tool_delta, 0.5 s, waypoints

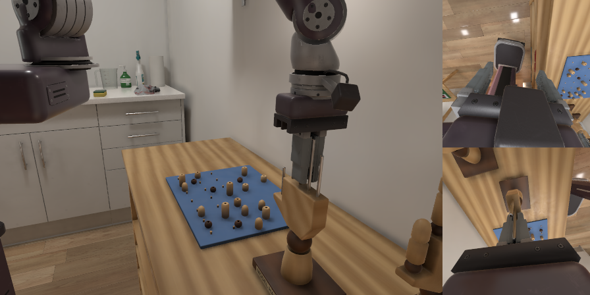R 131 181 427, 0 100 0, -95 0 -32, 8. L -470 118 867, 0 100 0, 100 0 8, 94. Base. Camera 394, 0 31 95, 100 0 0

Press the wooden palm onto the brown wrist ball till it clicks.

R501499497500500500515 L500500500 B500500500
